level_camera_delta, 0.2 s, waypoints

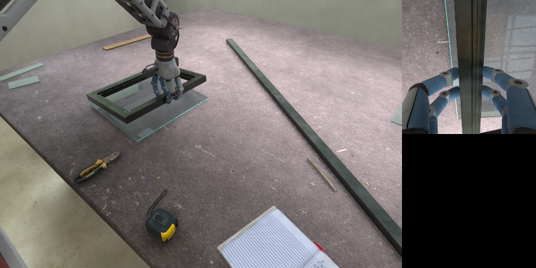R -115 467 732, -2 100 3, -74 -4 68, 32, tips 19 -21 145, 18 27 147, -18 26 147, -18 -22 144. Camera 549, 1 67 75, 100 -1 0

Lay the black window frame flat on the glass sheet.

R500498500502500502485t500526489i500455474m500455474r500533486
